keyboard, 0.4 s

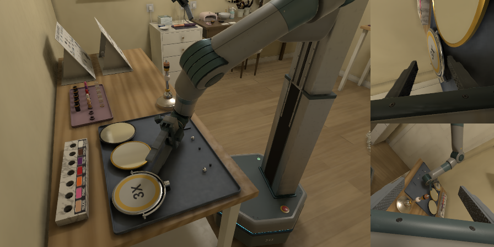R -11 206 1260, 20 33 -92, -57 -72 -39, 128. L -105 559 546, -39 26 -89, 10 97 24, 70. Base. Camera 614, 0 58 81, 100 0 0

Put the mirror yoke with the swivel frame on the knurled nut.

L> a4 r1 s7
